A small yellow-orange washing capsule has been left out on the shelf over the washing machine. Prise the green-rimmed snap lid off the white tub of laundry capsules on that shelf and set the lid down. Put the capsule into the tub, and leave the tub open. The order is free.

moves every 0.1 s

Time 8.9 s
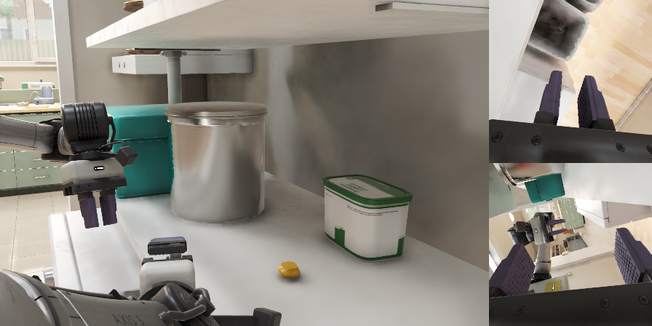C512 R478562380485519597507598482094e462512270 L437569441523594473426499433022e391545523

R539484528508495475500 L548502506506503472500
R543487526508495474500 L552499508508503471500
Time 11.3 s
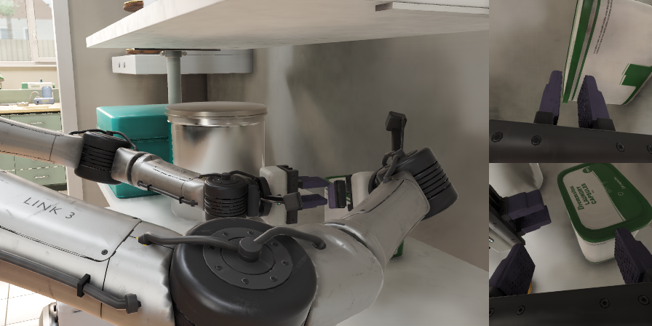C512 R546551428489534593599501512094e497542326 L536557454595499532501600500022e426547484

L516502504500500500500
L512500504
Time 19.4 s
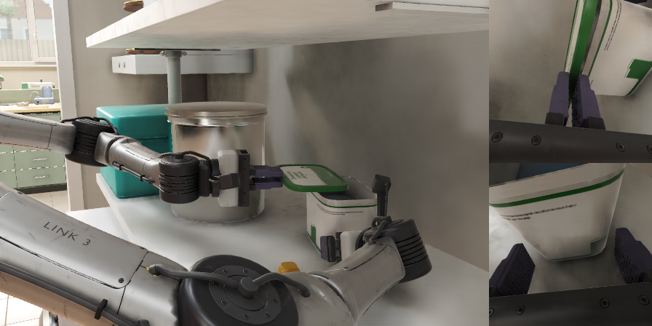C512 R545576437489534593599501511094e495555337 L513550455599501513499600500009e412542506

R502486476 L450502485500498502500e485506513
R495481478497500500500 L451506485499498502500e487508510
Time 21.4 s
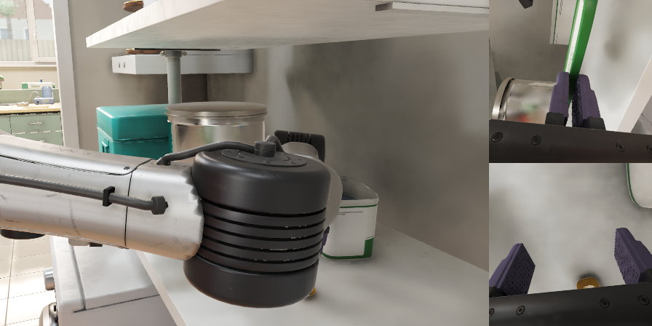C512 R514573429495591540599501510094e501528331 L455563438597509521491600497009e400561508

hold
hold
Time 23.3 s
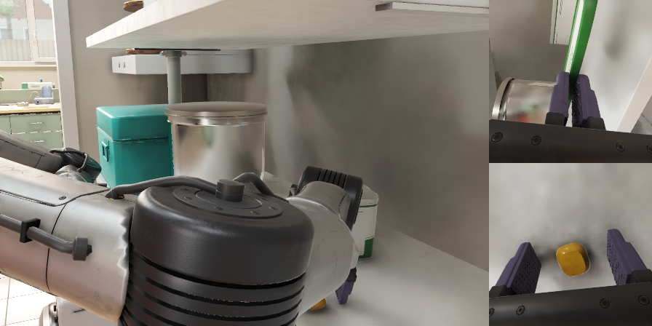C512 R521581404495591540599501510078e495530311 L455563438597510521491600497009e400561508

R500500500
R500500500500500500504
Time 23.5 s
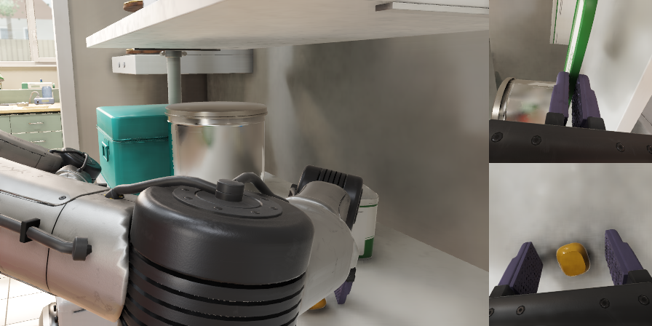C512 R521581404495591540599501510071e495530311 L455563438597510521491600497009e400561508

R500500500500500500504
R500500500500500500504
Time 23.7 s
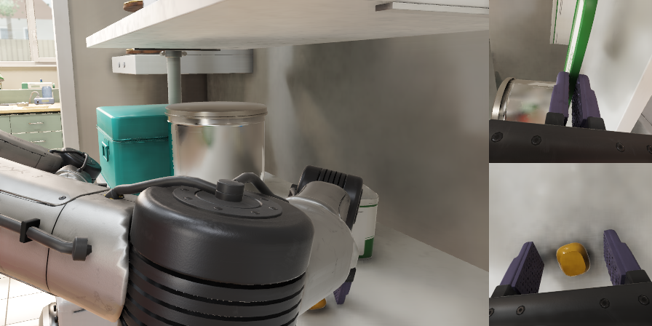C512 R521581404495591540599501510071e495530311 L455563438597510521491600497009e400561508

hold
hold
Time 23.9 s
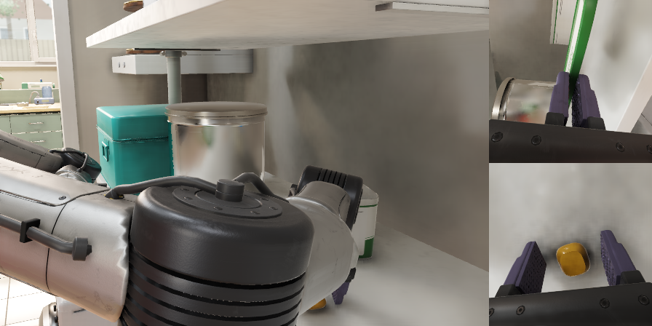C512 R521581404495591540599501510065e495530311 L455563438597510521491600497009e400561508

R500500500500500500493
hold
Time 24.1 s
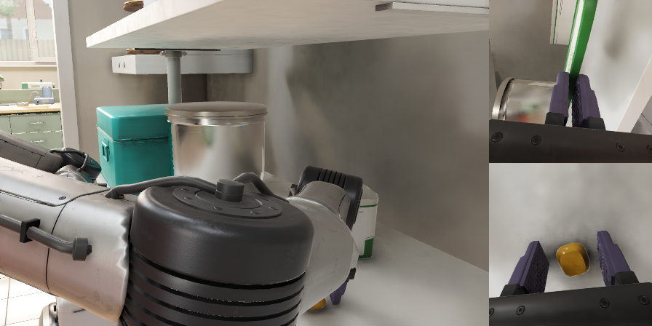C512 R521581404495591540599501510058e495530311 L455563438597510521491600497009e400561508

R500500500500500500493
hold
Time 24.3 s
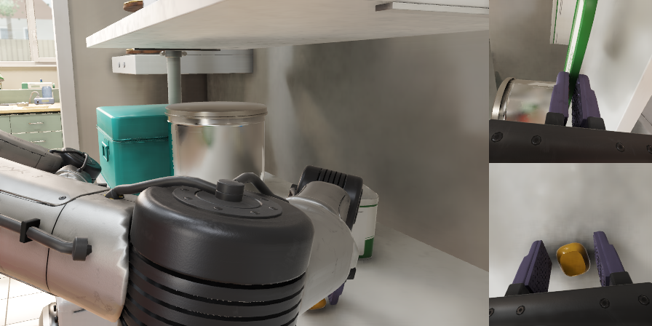C512 R521581404495591540599501510051e495530311 L455563438597510521491600497009e400561508

R500500500500500500493
hold
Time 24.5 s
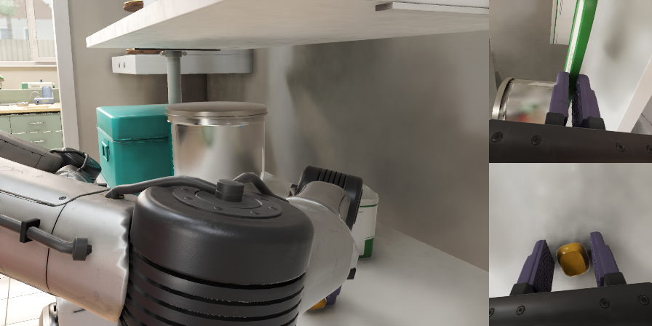C512 R521581404495591540599501510044e495530311 L455563438597510521491600497009e400561508

R500500500500500500493
hold
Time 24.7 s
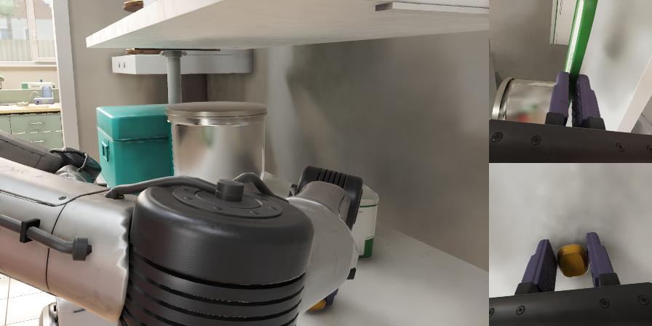C512 R521581404495591540599501510037e495530311 L455563438597510521491600497009e400561508

R500500500500500500493
hold
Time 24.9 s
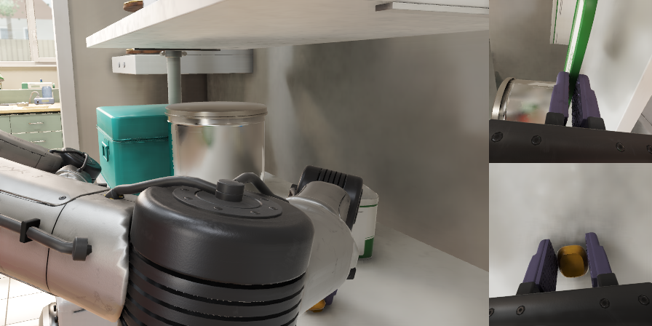C512 R521581404495591540599501510035e495530311 L455563438597510521491600497009e400561508

hold
hold
R500493500500500500493
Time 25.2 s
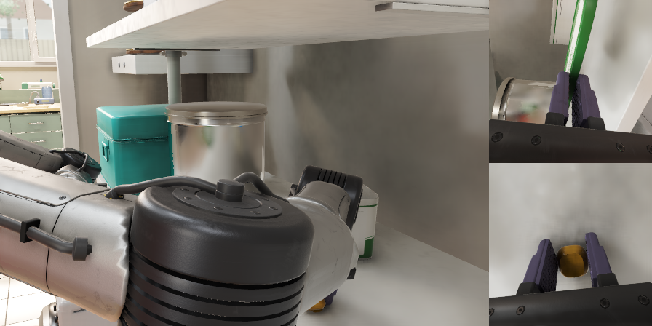C512 R521581404495591540599501510035e495530311 L455563438597510521491600497009e400561508

R501486501500500500504
R502477506501500500500 L501500500
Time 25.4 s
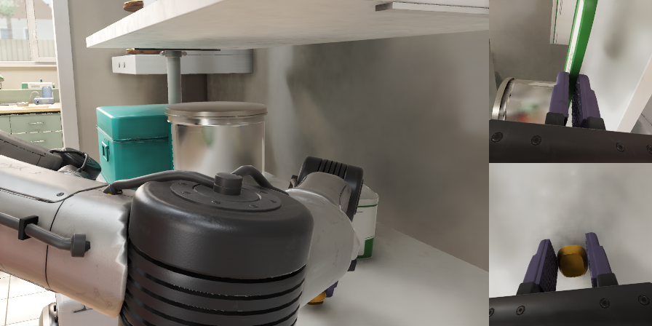C512 R521577404495591541599501510035e495529311 L455563438597510521491600497009e400561508

R504472514 L503502500
R508469525501500500500 L510508497
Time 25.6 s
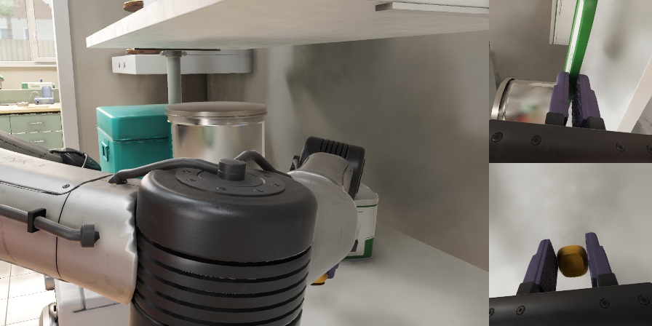C512 R523570408495591541599501510035e496527312 L456564438597510521491600497009e400561508

R511469533502500501500e511489529 L517514494
R513469536503500500500e511488532 L523520492
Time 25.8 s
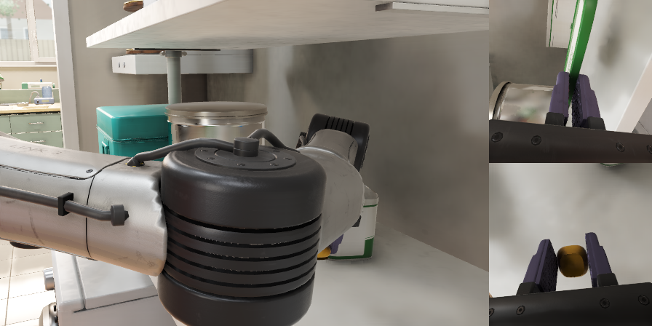C512 R525563416494590543599501510035e498525319 L461567436597509521491600497009e401562506

R513469536503500500500 L525525492
R511471536502500500500 L521525495e505507490
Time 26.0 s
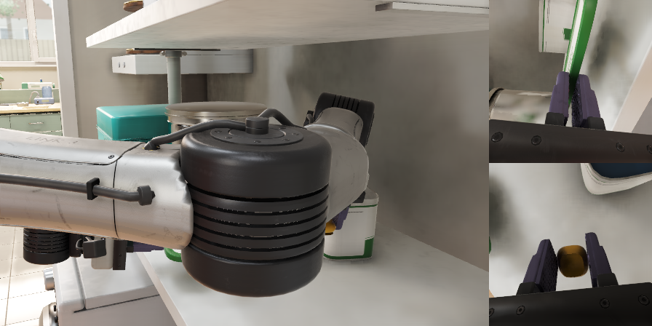C512 R528557423494589545599502511035e501523326 L466573434597509521491600497009e402565504

R511472538502500500500 L514523498e502504493
R512478541503500500500 L508519499
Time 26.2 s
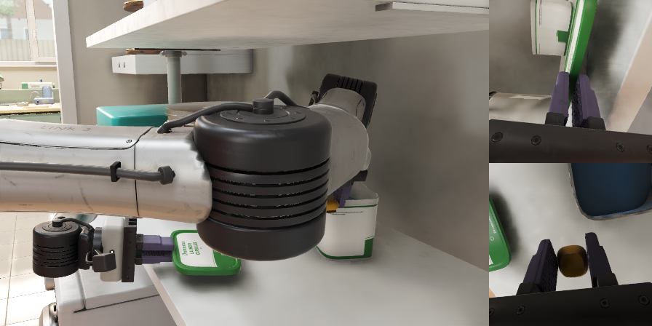C512 R531551432494589546599501511035e502520334 L469578434597509521491600498009e403566502

R513485542503500500500 L504515499
R514493543503500500500 L502511500
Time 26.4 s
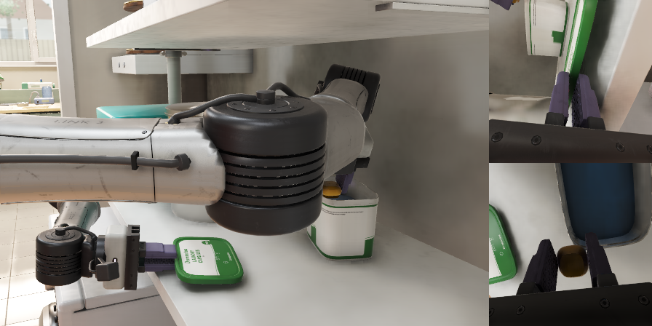C512 R534548441493588548599502511035e503519344 L470581434597510521491600497009e402567501

R515497545503500500500 L501506500
R515500546503500500500 L500502501
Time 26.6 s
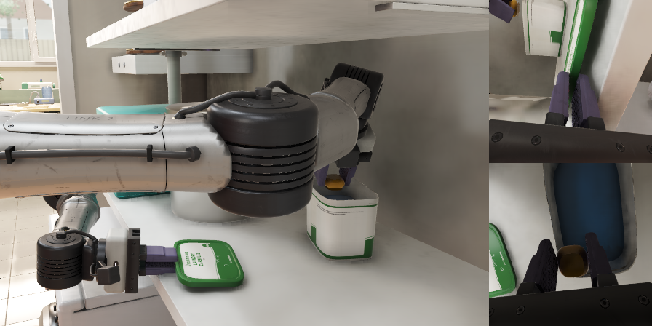C512 R537548451493586550599502511035e503519355 L470581434597509521491600497009e402568501

R515500545503501499500
R512501536503501499500
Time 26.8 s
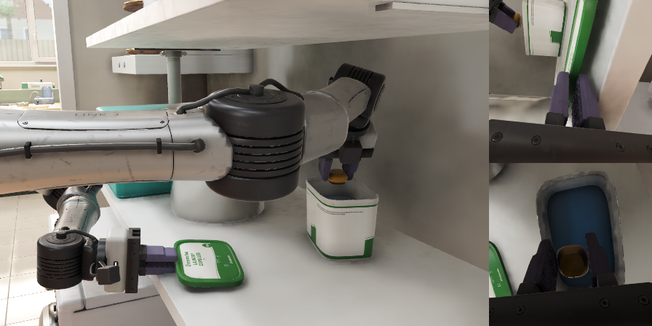C512 R540548460493585552599501511035e501519366 L470581434597509521491600497009e402568501

R508501526
R504501513501500500500
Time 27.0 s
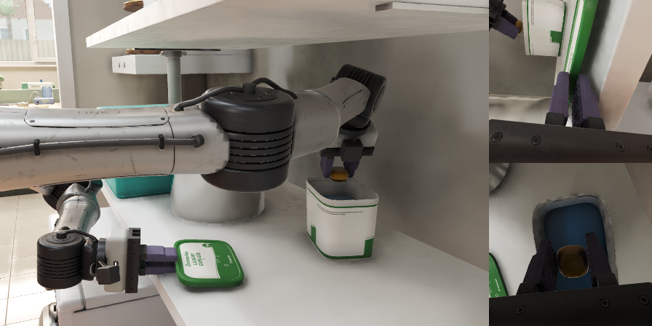C512 R542548465493585552599501511035e499519374 L470581434597509521491600497009e402568501

hold
R501501499
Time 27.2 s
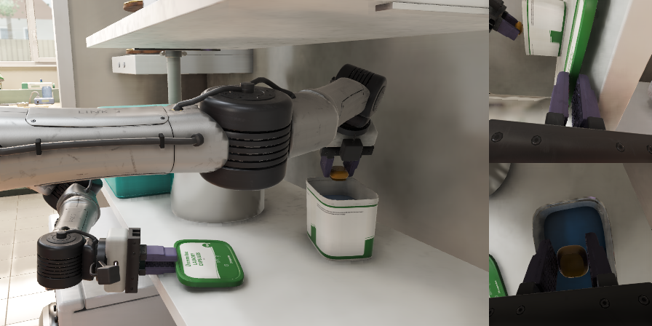C512 R542548465493585553599501511035e499518375 L470581434597509521491600497009e402568501

hold
R500502500 L500501500500499500514
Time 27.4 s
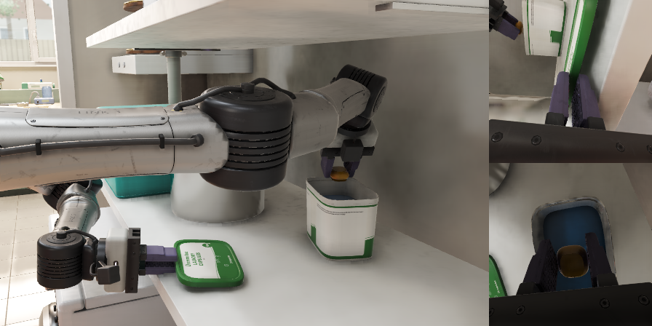C512 R542548465493585553599501511035e499519375 L470581434597509521491600497009e402568501

R500507500 L500501500500499500507
R501514500
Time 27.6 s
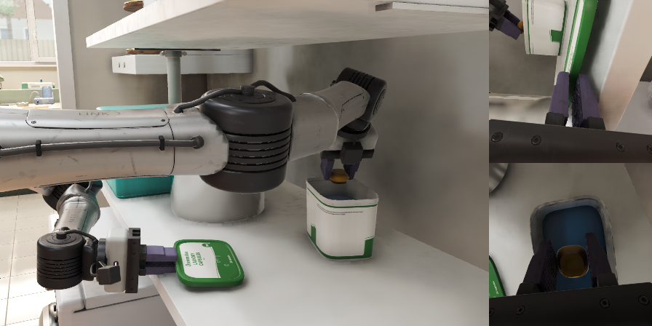C512 R542550465493585553599501511035e499519375 L470581434597509521491600497008e402568501

R501521500 L500500500
R500525501 L500499499
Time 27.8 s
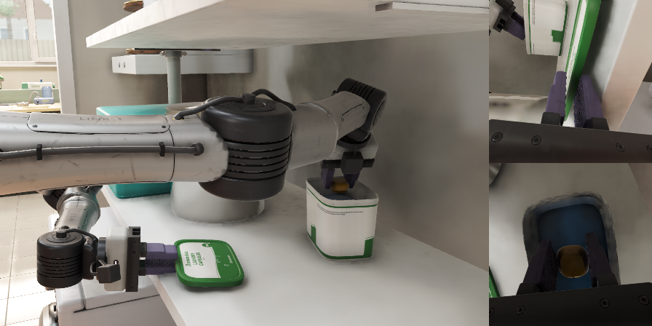C512 R542555465493585553599501511035e499521376 L470581434597509521491600497014e402568501

R500525500
R500520500 L498501499
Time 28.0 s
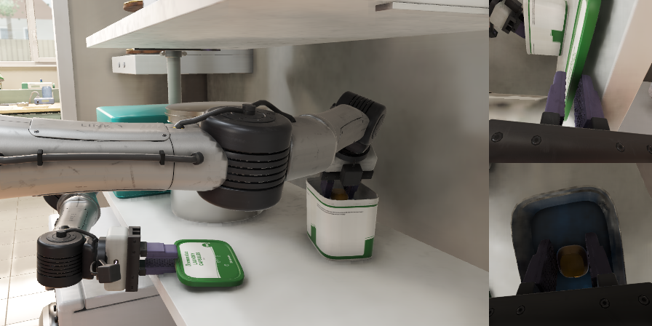C512 R542560466493585553599501511035e499524376 L470581434597509521491600497014e402568501

R500514499 L494500498
R500509499 L487499497
